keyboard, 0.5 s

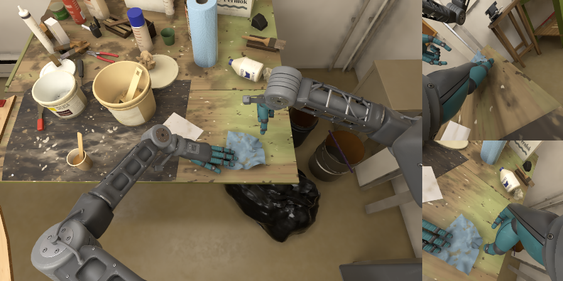R 134 680 403, 0 94 -35, 1 35 94, 28, tips 15 17 124, 15 77 125, 6 44 74, -10 40 66. L -46 820 332, 20 98 9, -98 19 10, 30, tips 56 -104 74, 27 -144 96, 4 -155 101, -18 -143 100. Base. Camera 1587, -3 89 46, 100 4 0

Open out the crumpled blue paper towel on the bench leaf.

R> a39 f40 w6 e2 L> x15 middle 0 1 1 ring 0 -1 -1
